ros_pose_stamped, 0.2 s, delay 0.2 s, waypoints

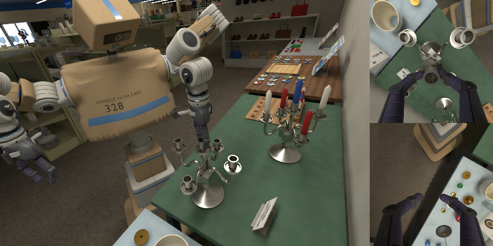R 288 -326 261, 0 0 -100, 62 78 1, 36, tips 0 -27 146, 0 26 146. L 421 153 264, 0 0 -100, -97 23 0, 27, tips 0 22 146, 0 -22 147. Base. Camera 833 -74 637, -78 33 -53, 45 88 -12
right_pose: {position: {x: 0.2880, y: -0.3264, z: 0.2612}, orientation: {x: 0.331, y: 0.944, z: 0.003, w: 0.001}}
right_gripper: {position: 0.0363}
right_thumb: {thumb_x: 0.0000, thumb_y: -0.0269, thumb_z: 0.1457}
right_index: {index_x: 0.0000, index_y: 0.0260, index_z: 0.1462}
left_pose: {position: {x: 0.4209, y: 0.1529, z: 0.2644}, orientation: {x: 0.621, y: -0.784, z: -0.001, w: 0.001}}
left_gripper: {position: 0.0274}
left_thumb: {thumb_x: 0.0000, thumb_y: 0.0220, thumb_z: 0.1462}
left_index: {index_x: 0.0000, index_y: -0.0220, index_z: 0.1468}
base: {forward: 0.0000, left: 0.0000, turn_left: 0.000}

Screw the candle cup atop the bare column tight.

right_pose: {position: {x: 0.2879, y: -0.3257, z: 0.2614}, orientation: {x: 0.331, y: 0.943, z: 0.001, w: 0.000}}
right_index: {index_x: 0.0000, index_y: 0.0265, index_z: 0.1461}
left_pose: {position: {x: 0.4212, y: 0.1533, z: 0.2649}, orientation: {x: 0.621, y: -0.784, z: -0.001, w: 0.001}}
left_gripper: {position: 0.0089}
left_thumb: {thumb_x: 0.0000, thumb_y: 0.0098, thumb_z: 0.1421}
left_index: {index_x: 0.0000, index_y: -0.0051, index_z: 0.1414}
